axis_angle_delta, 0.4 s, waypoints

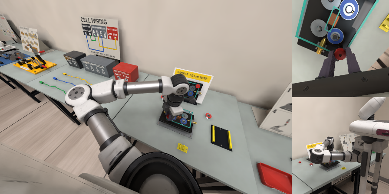R 565 -13 91, 0 0 -100, -84 -54 0, 24. Base. Camera 247 24 552, 66 20 -72, 29 -96 0

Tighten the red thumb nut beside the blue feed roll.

position: -0.1 -0.1 0.0; rotation: 0.00 0.00 -1.00 54.1; gripper: 0.0
base: 0.0 0.0 0.0
